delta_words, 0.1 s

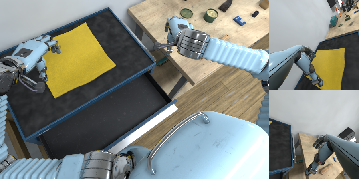R 186 538 458, 0 100 1, 8 -1 100, 100, tips 16 29 127, 25 146 127, 6 146 127, -11 147 122, -28 149 107. L -255 549 333, 0 100 1, -14 1 -99, 100, tips 16 -29 127, 25 -146 127, 6 -146 127, -11 -147 122, -27 -148 107. Camera 1709, 8 91 40, 100 -9 0

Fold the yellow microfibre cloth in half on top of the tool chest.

R left 40 down 22 near 1 tipaway 1 ccw 8 close 19t500511500i500488500m500488500r500488500l500489499 L left 6 down 23 near 9 tipaway 1 ccw 3 close 19t500489500i500512500m500512500r500512500l500511499
